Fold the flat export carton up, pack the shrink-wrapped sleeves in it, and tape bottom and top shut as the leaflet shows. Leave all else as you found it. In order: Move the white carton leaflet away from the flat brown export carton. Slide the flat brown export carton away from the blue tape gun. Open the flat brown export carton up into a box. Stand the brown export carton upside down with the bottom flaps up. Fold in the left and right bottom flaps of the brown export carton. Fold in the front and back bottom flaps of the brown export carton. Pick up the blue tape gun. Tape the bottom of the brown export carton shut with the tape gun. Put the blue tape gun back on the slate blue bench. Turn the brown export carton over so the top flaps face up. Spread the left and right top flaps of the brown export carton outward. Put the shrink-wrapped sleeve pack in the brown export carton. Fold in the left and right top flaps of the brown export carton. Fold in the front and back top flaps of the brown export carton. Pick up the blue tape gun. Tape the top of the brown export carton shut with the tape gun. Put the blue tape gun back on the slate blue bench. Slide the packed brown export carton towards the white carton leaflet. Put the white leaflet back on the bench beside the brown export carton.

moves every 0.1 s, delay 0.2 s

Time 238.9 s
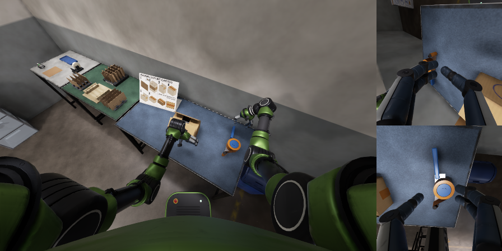C557 R602696377500600500594500465061t500460646i512538647m488539647e582639293 L515704342568571483437569535005t500512646i512489646m488489647e456654265 E500557

R499530499e500527502 L499531499e500528501
R499528499e500527502 L499528499e500528502
R499527499e500527502 L499528499e500528502
R499526499e500527502 L499527499e500528502
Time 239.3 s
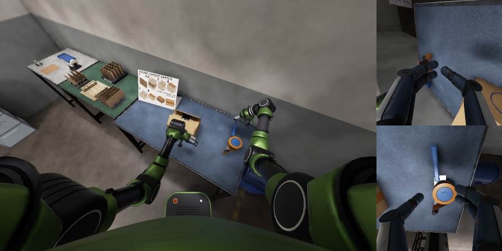C557 R601697377500600500594500465061t500460646i512538647m488539647e582639293 L515705342568571483437569535005t500512646i512489646m488489647e456654264 E500557

R499526499e500527502 L499526499e501528502
R499526499e500527502 L499526499e500528502
R499527499e500527502 L499526499e500528502
R499526499e500527501 L499527499e500528502
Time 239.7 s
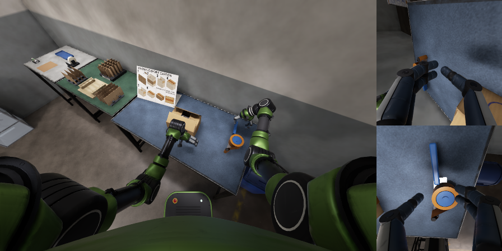C557 R602697377500600500594500465061t500460646i512538647m488539647e582640293 L515705342568571483437569535005t500512646i512489646m488489647e456655264 E500557

R499525499e500527501 L499526499e501528502
R499520499e500527501 L499521499e501527502
R499513499e500519501 L499513499e501520502
hold
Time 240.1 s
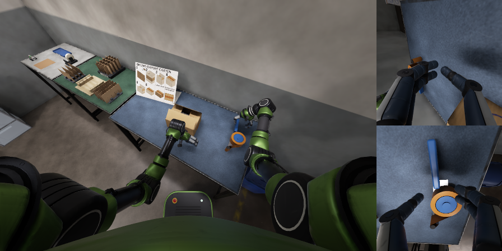C557 R601697378500600500594500465061t500460646i512538647m488539647e582639293 L515705342568571483437569535005t500512646i512489646m488489647e456654264 E500557

hold
hold
R498500499
R494500502500499500500
R490500505
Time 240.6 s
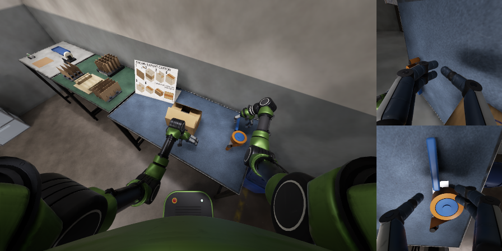C557 R601695378500600500594500465061t500460646i512538647m488539647e582640293 L515703342568571483437569535005t500512646i512489646m488489647e456655264 E500557

R490500504500498500500
hold
hold
hold
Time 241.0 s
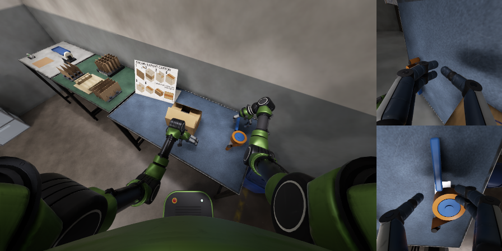C557 R599695379500600500594500466061t500460646i512538647m488539647e581639294 L515703342568571483437569535005t500512646i512489646m488489647e456655265 E500557

hold
R500505500
R500512501501501500500
R500522501t500504500i500497500m500497500
R500529500t500503500
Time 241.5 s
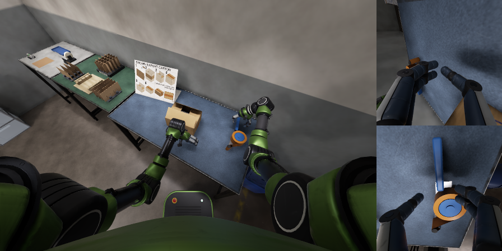C557 R599696379500600500594500467061t500460646i512538647m488539647e581639294 L515703342568571483437569535005t500512646i512489646m488489647e456655265 E500557

R500534499t500505499i500496499m500496499
R500536499t500511498i500491499m500491499
R500532499t500502500i500498500m500499500
R499525499t500507499i500494500m500494500
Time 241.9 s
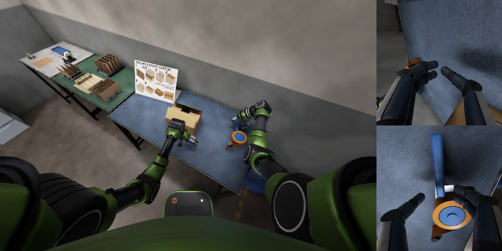C557 R599704380499600500594501466055t500463646i512536647m488536646e581639295 L515703342568571483437569535005t500512646i512489646m488489647e456655265 E500557

R499515498t500497501i500502501m500501501
hold
R499501499
Rt500504500i500495500m500495500
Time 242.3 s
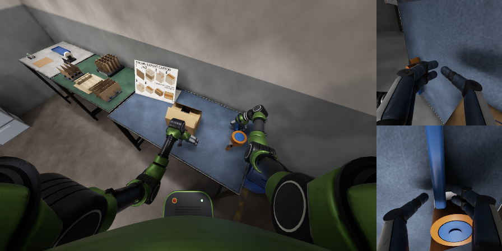C557 R599714379499600500594501466045t500469645i512531647m488531647e582637296 L514703342568571483437569535005t500512646i512489646m488489647e456655264 E500557

hold
Rt500505500i500494500m500495500
Rt500505500i500494500m500495500
Rt500505500i500494500m500495500
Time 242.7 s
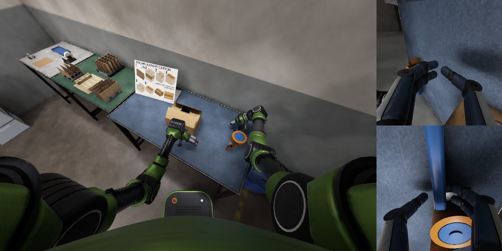C557 R599714380499600501594501466041t500471645i512528647m488528647e582637297 L515703342568571483437569535005t500512646i512489646m488489647e456655265 E500557

Rt500505500i500494500m500495500
Rt500505500i500494500m500495500
Rt500505500i500494500m500495500
Rt500505500i500494500m500495500
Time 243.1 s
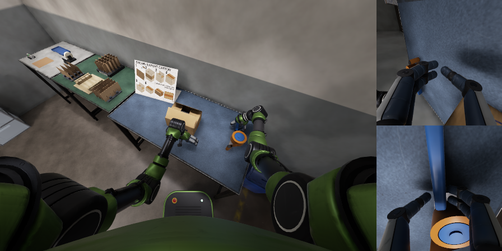C557 R599714380500600501594501466030t500476645i512522647m488523647e582637296 L515703342568571483437569535005t500512646i512489646m488489647e456655264 E500557

Rt500505500i500499499m500494500
Rt500505500i500500499m500494500
Rt500504499i500495499m500497499
Rt500512495i500487496m500490496
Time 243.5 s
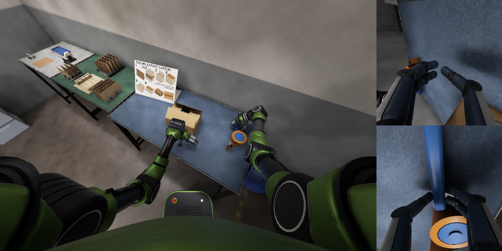C557 R599714380500600501594501466020t500482646i512519647m488518647e582637297 L514703342568571483437569535005t500512646i512489646m488489647e456655265 E500557

Rt500520490i500481493m500483493
Rt500522489i500480492m500481492
Ri500480492
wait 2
R501498498502502501500
R503496497504504502500
R507494493506506503500
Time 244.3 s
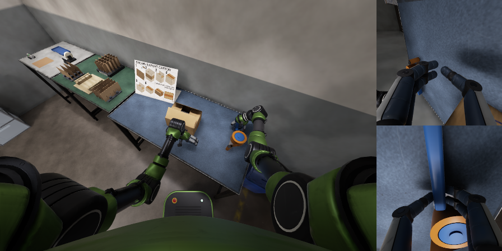C557 R599714380500600501594500466016t500484645i512517647m488517647e582637296 L515703342568571483437569535005t500512646i512489646m488489647e456655264 E500557

R511491489509508504500
R515487483512510506500
R519483477515511507500
R521479471519512508500
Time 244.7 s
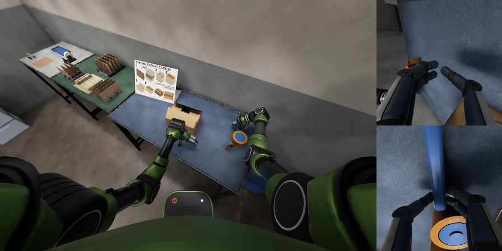C557 R601713378497600506592505461016t500484645i512517647m488517647e582640291 L515703342568571483437569535005t500512646i512489646m488489647e456655264 E500557

R521477467523513508500
R518476465525513507500
R515476464527512506500
R512476464528511505500
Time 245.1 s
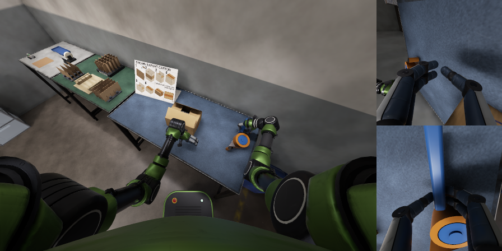C557 R608707371491596526585521452016t500484645i512517647m488517647e580649276 L514703342568571483437569535005t500512646i512489646m488489647e456655264 E500557

R509477463529510504500
R506478463530508502500
R503478464529507500500
R500473470525505499500
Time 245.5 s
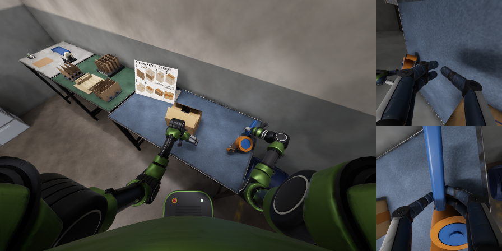C557 R613699359491581558576543452016t500484645i512517647m488517647e570656255 L514703342568571483437569535005t500512646i512489646m488489647e456655265 E500557

R499466477519504498500
R498459487
R498457493m500479491
R499459496502500500500
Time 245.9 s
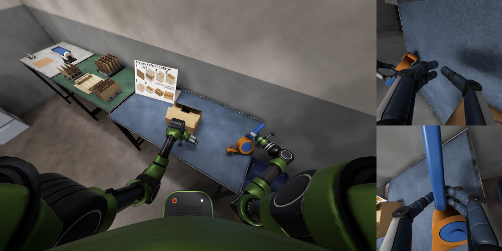C557 R613689351496563578574554461016t500484644i512517647m488518647e562658246 L515703342568571483437569535005t500512646i512489646m488489647e456655265 E500557

R499465497
R499476497
hold
R499494498
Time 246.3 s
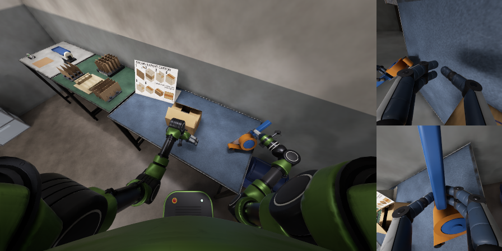C557 R613679350496560580574555462016t500484644i512517647m488518647e561658245 L515703342568571483437569535005t500512646i512489646m488489647e456655265 E500557

hold
hold
L496493504504503500500t500503500i500497500m500497500
R499498499 L492484509508506501500t500504500i500496500m500496500
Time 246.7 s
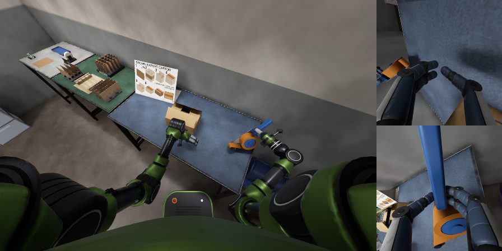C557 R613676350496560580574555462016t500484644i512517647m488518647e561658245 L514703342568571483437569535005t500512646i512489646m488489647e456655265 E500557

L485472517515511502500t500510500i500490500m500490500
Rt500519491m500478489 L479463524520514502500t500504500i500496500m500496500
L473452530526518503500t500509500i500490500m500490500
L468444535530521504500t500503500i500496500m500496500
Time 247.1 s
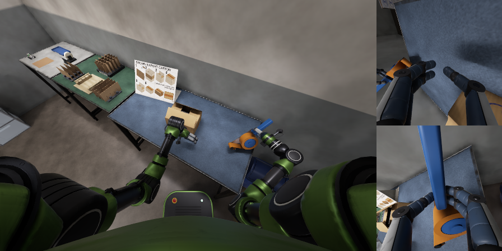C557 R613676350496560580574555462016t500484644i512517647m488518647e561658245 L512698346566573485439564546018t500518646i512483646m488483647e456655265 E500557

L466439538533524504500t500511500i500489500m500489500
L466439539534524505500t500503500i500497500m500497500
L468444537532523504500t500510500i500490500m500490500
L472451533528520504500t500503500i500497500m500497500
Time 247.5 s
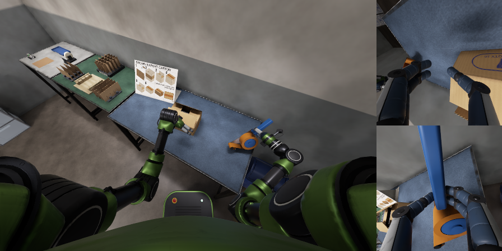C557 R613676350496560580574555462016t500484644i512517647m488518647e561658245 L501678359560580496454538581036t500527646i512474646m488474647e454654268 E500557

L478461526522516503500t500511500i500489500m500489500
L483471519517512502500t500516500i500484500m500484500
L490481512511507501500t500521500i500479500m500479500
Lt500515499
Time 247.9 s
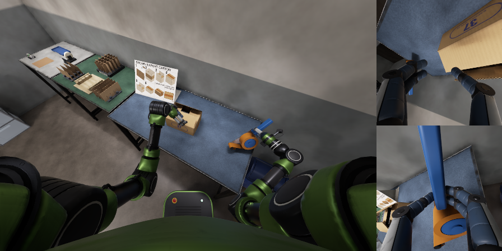C557 R613676350496560580574555462016t500484644i512517647m488518647e561658245 L494666368557582506470514594052t500535646i512466647m488466647e453653270 E500557

hold
hold
hold
hold
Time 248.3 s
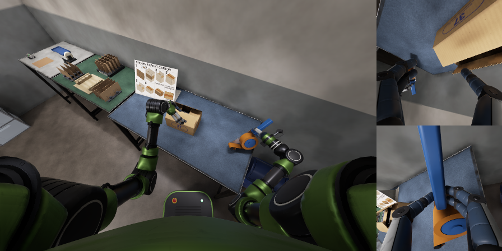C557 R613676350496560580574555462016t500484644i512517647m488518647e561658245 L492662371557582509474507596088t500553645i512448647m488448647e452653272 E500557

hold
L498500498
hold
hold
L499499498
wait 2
B500502499
B501507494
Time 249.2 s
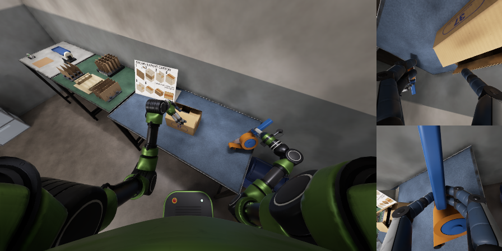C557 R613676350496560580574555462016t500484644i512517647m488518647e561658245 L492662371557582509474507596088t500553645i512448647m488448647e452653271 E500557

B503516487
B505525480
B506533474
B508540468
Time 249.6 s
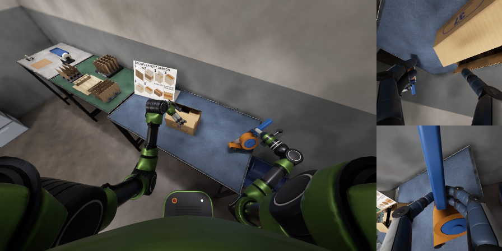C557 R613676350496560580574555462016t500484644i512517647m488518647e559658245 L491662371557582509474507596088t500553645i512448647m488448647e451653272 E500557

B510547463
B511553457
R500499499499500501500t500519492i500481493m500477489 B512559453
B514563449
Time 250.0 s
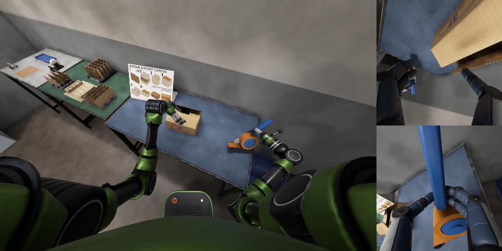C557 R613676350496560580574555462016t500484644i512517647m488518647e560658245 L491662371557582509474507596088t500553645i512448647m488448647e452653272 E500557

B515566447
B515569445
B516571443
R499498499 B516571443
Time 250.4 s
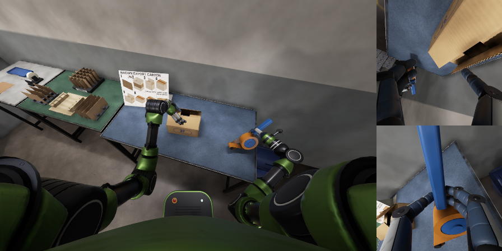C557 R613676350496560580574555462016t500484644i512516647m488518647e561658246 L492662371557582509474507596088t500553645i512448647m488448647e452653272 E500557

B516570444
B515568445
B515565447
B513562450
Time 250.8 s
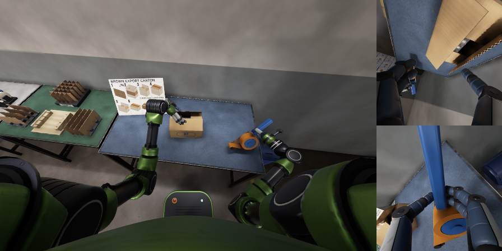C557 R614676350496560580574555462016t500484644i512517647m488518647e562658245 L492662371557582509474507596088t500553645i512448647m488448647e453653272 E500557

B512557454
B511552458
B510545463
B508538469
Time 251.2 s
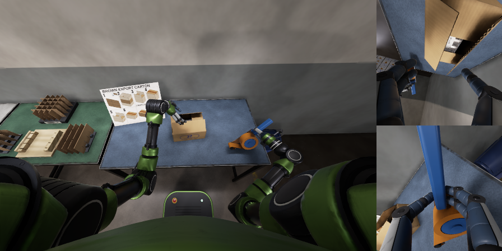C557 R614676350496561580574555462016t500484644i512516647m488518647e562658245 L492663371557582509474507596088t500553645i512448647m488448647e453653272 E500557

B506530476
B504523482
B502515488
hold
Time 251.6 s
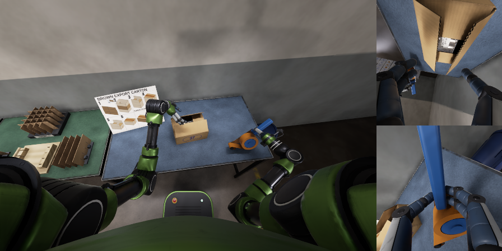C557 R614675350496561579574555462016t500484644i512516647m488518647e562658245 L492663370557582509474507596088t500553645i512448647m488448647e454653271 E500557

hold
hold
R501499499
hold
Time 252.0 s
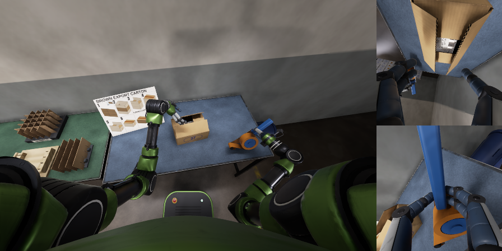C557 R614675350496560580574555462016t500484644i512516647m488518647e562658245 L492662370557582509474507596088t500553645i512448647m488448647e453653271 E500557

Rm500476488
hold
hold
hold
